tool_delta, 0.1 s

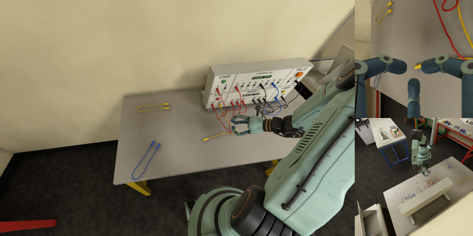R 301 611 400, -69 58 43, 46 81 -36, 23, tips 0 -19 133, 17 10 133, -17 10 133. Base. Head -9 54. Camera 762, 0 81 58, 100 0 0

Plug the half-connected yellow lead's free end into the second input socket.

R483498535488474472500t500500500i500500500m499500500 B500500500 E501500
